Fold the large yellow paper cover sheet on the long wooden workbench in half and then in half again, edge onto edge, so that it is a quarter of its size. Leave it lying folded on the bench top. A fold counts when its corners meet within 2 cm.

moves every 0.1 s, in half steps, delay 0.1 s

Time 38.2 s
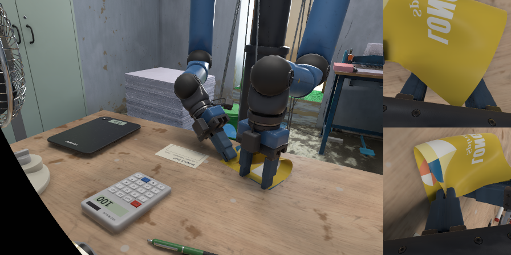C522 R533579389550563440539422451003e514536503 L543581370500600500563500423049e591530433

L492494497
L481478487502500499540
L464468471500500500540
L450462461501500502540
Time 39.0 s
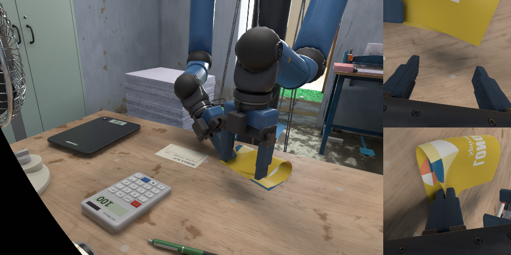C522 R533579389549563440539422451002e514536503 L533565364497600497563499423093e584526427

L535458549491500508500
L546480558491500508500
L552494566492500507500
L551502564494500505500
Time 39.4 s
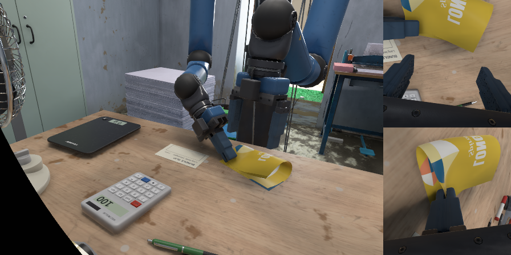C522 R533579389549563440539422451002e514536503 L540556374492599490564498423094e591531435

L545524554500500500500
L536546541508500493500
L520550523511500491500
L508542506512500492500
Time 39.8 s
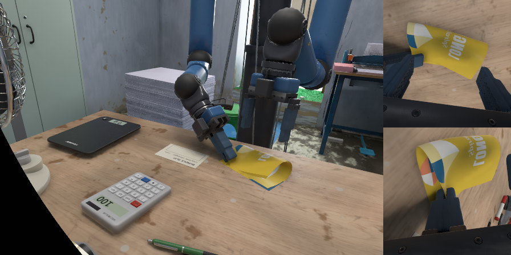C522 R533579389549563440539422451002e514536503 L550561386491599489564497423094e602535448

L503524500
hold
hold
hold
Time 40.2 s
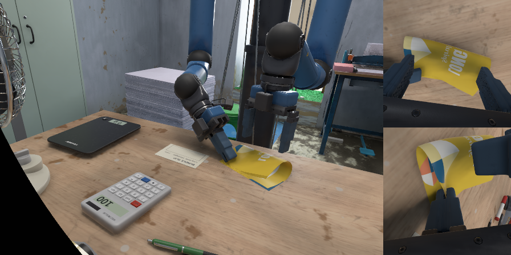C522 R533579389549563440539422451002e514536503 L551566388494600494564499423094e602535448

L504514502506502492500
L508526506511502488500
L508530506509500492500
L505530503
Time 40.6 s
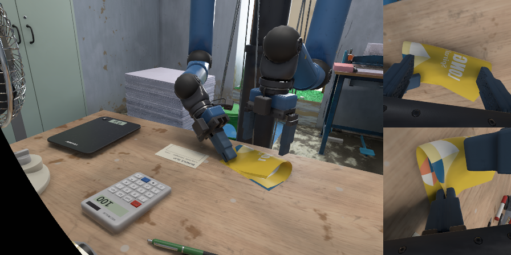C522 R533579389549563440539422451002e514536503 L552569389499600498563499422094e601535447

L505530503
L505530503
L504530502
L505532503
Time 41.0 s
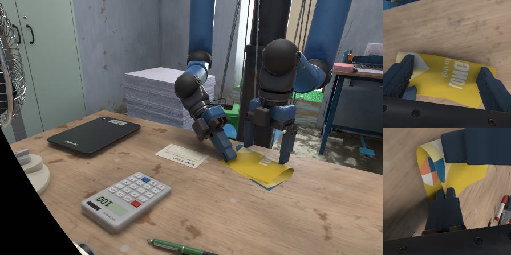C522 R533579389549563440539422451002e514536503 L553576390500600500563500422094e603535449

L505536503
L504536502
L504528502
L505522503
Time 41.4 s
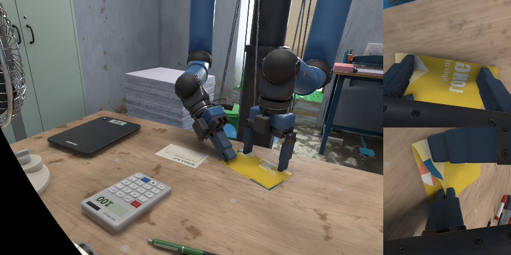C522 R533579389549563439539422451002e514536503 L553580390499600499563500423094e604535450

L505522503
hold
L505518503
L503504500
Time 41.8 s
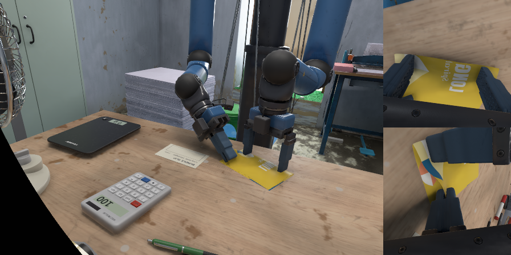C522 R533579389548563439539422451002e514536503 L553580390499600498563499423094e604535451

L499486498502502499500
L497472497
L497468497500502500490
L495478494500506500494
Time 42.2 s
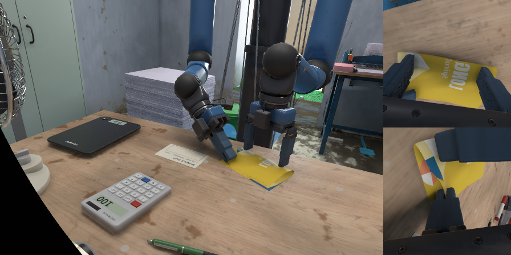C522 R533579389549563440539422451002e514536503 L553575390499600499563499422094e603535450

L494492490500514500500
L490500485502524499500
L487500482502530499500
L486498481502530499500
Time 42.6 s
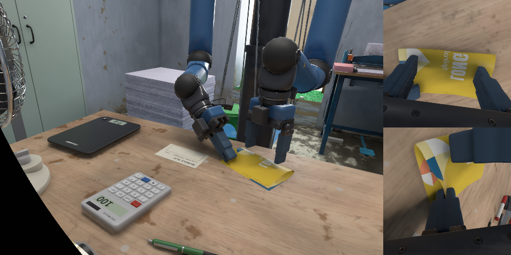C522 R533579389549563440539422451002e514536503 L551574387499600499549499413084e601535447

L487500482502530499500
L487498482500532500500
L487500482500532500500
L486502481500530500500
